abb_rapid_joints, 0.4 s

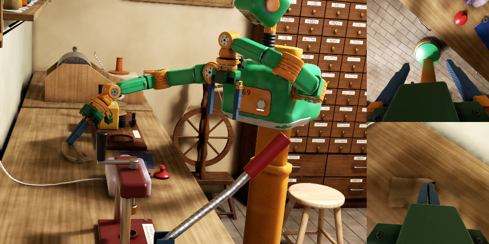R joints 6 76 -11 67 83 -37 -11, 429 -530 52, 66 -19 -72, -22 -97 6, 2. L joints 112 2 -76 91 -67 103 -85, 277 -31 226, 0 0 -100, 0 -100 0, 80. Torso joints 804. Camera 1732 753 607, -82 -52 -25, -55 83 8
T_ROB_R: MoveAbsJ [6.3,76.1,-11.3,66.6,83.4,-36.7,-11.5], vmax, fine, tool0;
T_ROB_R: g_MoveTo 2.2;
T_ROB_L: MoveAbsJ [112.0,2.1,-75.7,91.3,-67.0,103.4,-85.0], vmax, fine, tool0;
T_ROB_L: g_MoveTo 80.0;
Set_torso [804.2];

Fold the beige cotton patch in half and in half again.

T_ROB_R: MoveAbsJ [3.6,78.9,-15.8,90.1,42.6,-43.2,26.9], vmax, fine, tool0;
T_ROB_R: g_MoveTo 5.5;
T_ROB_L: MoveAbsJ [112.0,1.9,-75.8,91.2,-67.1,103.4,-85.0], vmax, fine, tool0;
